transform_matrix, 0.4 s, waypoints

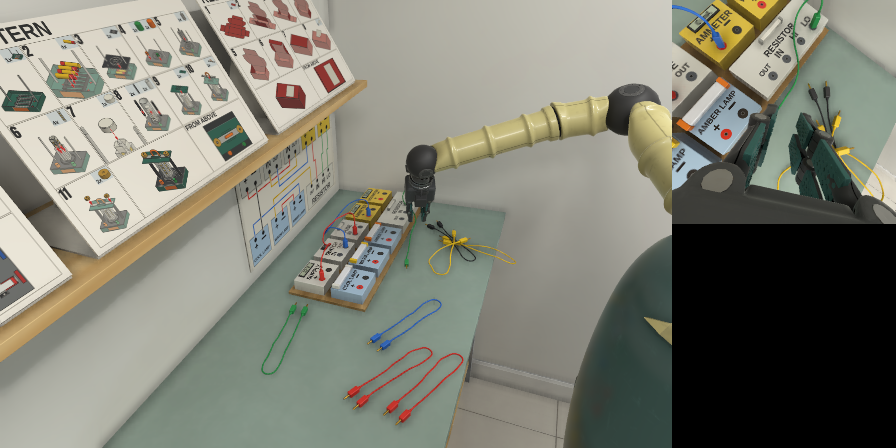R 857 -330 941, 33 -30 -89, -67 -74 0, 26. Base. Camera 14 616 1647, 69 -52 -51, -63 -77 -6
matrix: 0.661 -0.672 0.334 0.857 -0.601 -0.740 -0.301 -0.330 0.450 -0.002 -0.893 0.941; gripper: 0.026
base: 0.000 0.000 0.000

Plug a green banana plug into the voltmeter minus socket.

matrix: 0.603 -0.797 0.039 0.834 -0.795 -0.604 -0.050 -0.278 0.063 -0.001 -0.998 0.913; gripper: 0.030
